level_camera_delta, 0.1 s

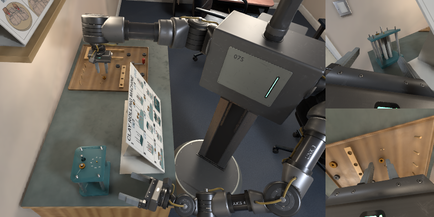R -277 838 949, 0 100 0, -100 0 -3, 34. L -68 799 297, -95 0 30, 26 50 83, 110. Base. Camera 920, 5 77 64, 100 -7 0

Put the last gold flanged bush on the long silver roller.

R497534515500500500500 L500500500 B500500500
